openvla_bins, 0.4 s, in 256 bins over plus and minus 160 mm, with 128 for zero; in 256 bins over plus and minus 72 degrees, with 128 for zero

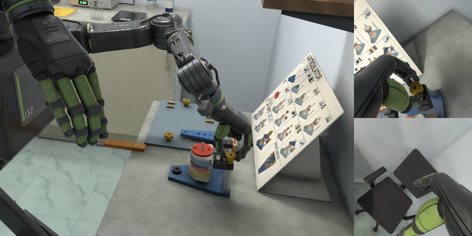R -146 -4 524, -7 87 49, 73 38 -57, 96, tips 15 -12 123, 21 106 124, 4 106 125, -13 107 122, -28 104 102. L 132 89 915, -6 87 49, -100 -5 -3, 21, tips 15 -28 124, 23 -65 125, 6 -63 125, -10 -41 57, -22 -41 52. Base. Camera 645, 7 -87 -49

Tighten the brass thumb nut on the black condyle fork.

128 128 128 128 128 128 255 128 128 128 128 128 128 128 128 128 128 128 128 128 128 128 129 128 128 124 192 164 15 128 128 128 128 128 128 128 128 128 128 128 128 128 127 127 128 128 128
